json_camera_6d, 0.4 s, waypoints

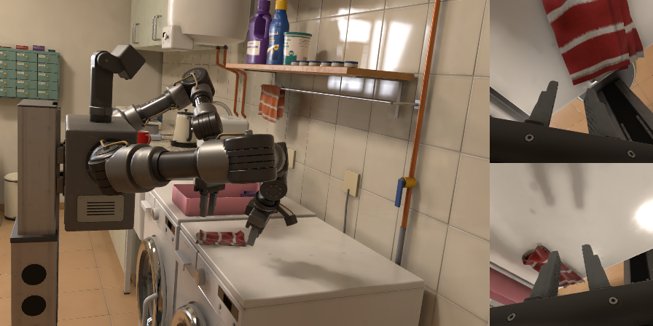R 25 211 1362, -23 78 58, -38 48 -79, 29. L -123 160 1563, -12 98 16, -51 8 -86, 36. Base. Camera 1375, 8 -98 -18
{"right": {"position": [0.025, 0.211, 1.362], "rotation": [0.896, 0.405, -0.179, -0.376, 0.482, -0.792], "gripper": 0.029}, "left": {"position": [-0.123, 0.160, 1.563], "rotation": [0.851, 0.188, -0.490, -0.511, 0.080, -0.856], "gripper": 0.036}, "base": [0.000, 0.000, 0.000]}

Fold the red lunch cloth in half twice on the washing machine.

{"right": {"position": [0.019, 0.209, 1.337], "rotation": [0.768, 0.508, -0.390, -0.598, 0.353, -0.719], "gripper": 0.026}, "left": {"position": [-0.123, 0.170, 1.538], "rotation": [0.664, 0.205, -0.719, -0.736, 0.016, -0.676], "gripper": 0.036}, "base": [0.000, 0.000, 0.000]}
